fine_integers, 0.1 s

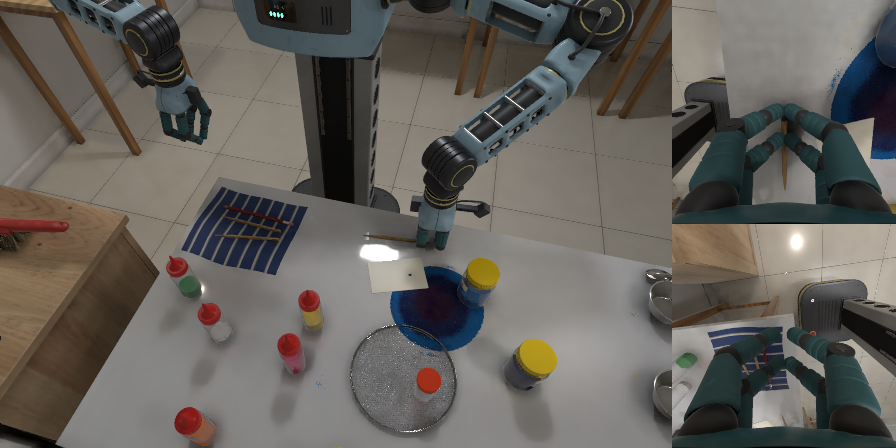R 316 -189 150, 0 0 -100, -99 11 0, 6, tips 19 -11 131, 19 11 131, -19 7 130, -19 -7 130. L 355 329 15, 0 -1 -100, 99 10 0, 0, tips 19 6 131, 19 -7 131, -19 -6 130, -19 7 130. Base. Camera 867 312 735, -56 -20 -80, -29 96 -4
31621,-18896,15004,-20956,23362,-20,578,1892,-1117,13089,1857,1081,13128,-1857,737,13018,-1857,-723,13043,35455,32886,1536,21021,23302,-65,0,1869,644,13095,1857,-711,13093,-1857,-629,13042,-1857,700,13013,0,0,0

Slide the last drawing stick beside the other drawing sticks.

31649,-18923,14992,-20957,23362,1,575,1896,-1112,13091,1857,1147,13097,-1857,657,12965,-1857,-628,12999,36109,30041,1428,20877,23431,-85,0,1860,554,13054,1907,-445,13015,-1857,-496,13006,-1857,634,13038,-14,-21,-3
